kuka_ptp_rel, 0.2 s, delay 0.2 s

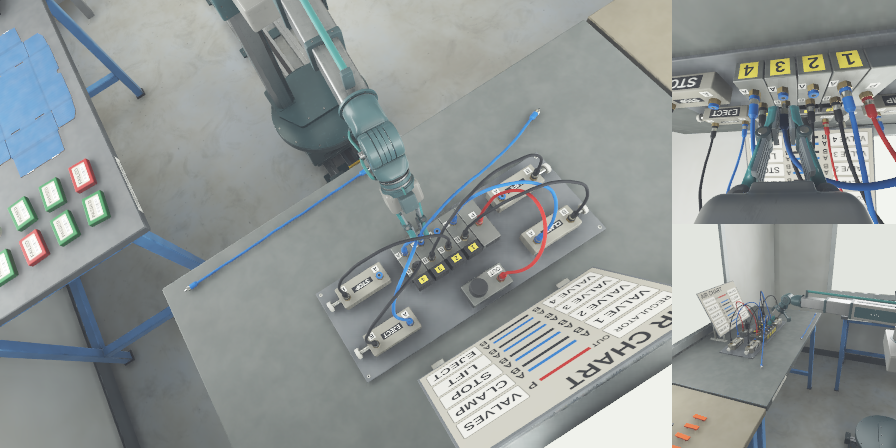R joints 6 91 131 131 1 -56 -2, 897 -92 93, 57 -5 -82, 9 100 0, 12. Torso joints 630. Base. Camera 1158 -243 1066, -36 1 -93, 51 84 -19

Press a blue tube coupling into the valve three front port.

PTP_REL {A1 0.07, A2 -0.34, A3 0.3, A4 0.3, A5 0.06, A6 0.33, A7 -0.09}
GRIP(0.1)
